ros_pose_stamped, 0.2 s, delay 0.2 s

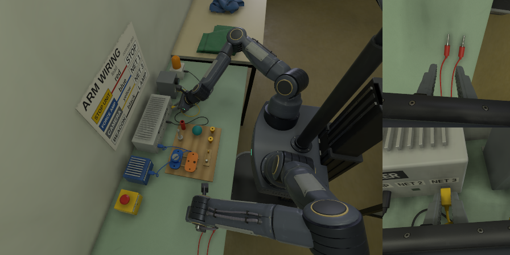R 615 -151 44, 71 0 -71, 0 -100 0, 15. L 335 408 136, 1 -1 -100, -100 -3 -1, 30. Base. Camera 288 509 982, 19 -49 -85, -97 -22 -8
right_pose: {position: {x: 0.6147, y: -0.1510, z: 0.0443}, orientation: {x: -0.924, y: 0.000, z: -0.383, w: 0.001}}
right_gripper: {position: 0.0148}
left_pose: {position: {x: 0.3348, y: 0.4085, z: 0.1357}, orientation: {x: -0.717, y: 0.697, z: -0.006, w: 0.000}}
left_gripper: {position: 0.0298}
base: {forward: 0.0000, left: 0.0000, turn_left: 0.000}

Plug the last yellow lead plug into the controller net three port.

right_pose: {position: {x: 0.6276, y: -0.1517, z: 0.0441}, orientation: {x: -0.923, y: 0.000, z: -0.385, w: 0.000}}
right_gripper: {position: 0.0000}
left_pose: {position: {x: 0.3346, y: 0.4084, z: 0.1358}, orientation: {x: -0.717, y: 0.697, z: -0.005, w: 0.000}}
base: {forward: -0.0002, left: 0.0000, turn_left: 0.000}
